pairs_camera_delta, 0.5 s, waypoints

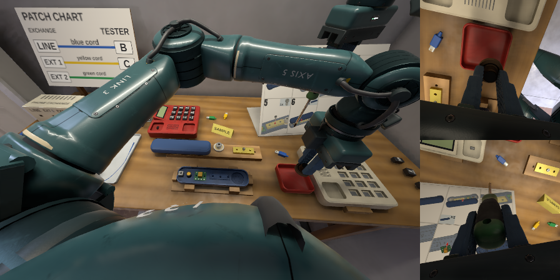R 273 -155 335, 0 66 75, -93 28 -25, 32. L 236 61 341, 0 67 74, -9 74 -67, 19. Base. Head 21 48. Camera 396, 0 -67 -74

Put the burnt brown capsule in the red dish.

R: position x=+0 y=+0 z=+0 grip=-31 | L: position x=+1 y=+14 z=+17 rotation rx=+0.1 ry=+0.1 rz=-0.1 grip=-3 | base forward=+0 left=+0 turn_left=+0.0
